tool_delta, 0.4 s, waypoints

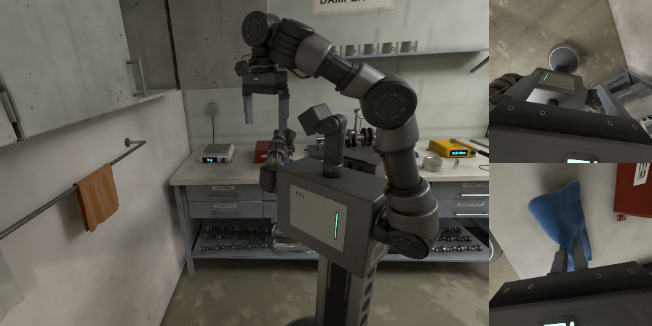R 260 645 1666, 0 97 24, 0 -24 97, 12. L 44 142 645, 0 100 0, -65 0 76, 110. Camera 1611, -2 36 93, 100 6 0

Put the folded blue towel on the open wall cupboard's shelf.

R587488363504498512495 L500500500500500500500
